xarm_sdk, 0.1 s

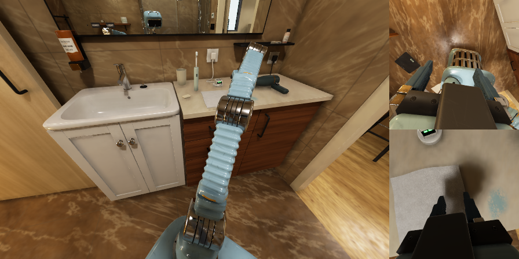R 195 -798 887, 31 -39 -87, -78 -63 0, 42. L 425 202 892, 0 0 -100, 0 -100 0, 94. Camera 17 -75 1170, 41 -66 -63, -85 -52 0
right.set_servo_cartesian([194.6, -798.0, 886.8, 179.9, -30.0, -51.1])
right.set_gripper_position(380)
left.set_servo_cartesian([425.0, 202.0, 892.4, -179.9, 0.1, 0.0])
left.set_gripper_position(850)

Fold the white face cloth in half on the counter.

right.set_servo_cartesian([195.9, -797.4, 880.2, 179.9, -30.0, -51.1])
left.set_servo_cartesian([425.0, 202.2, 892.4, -180.0, 0.1, 0.0])
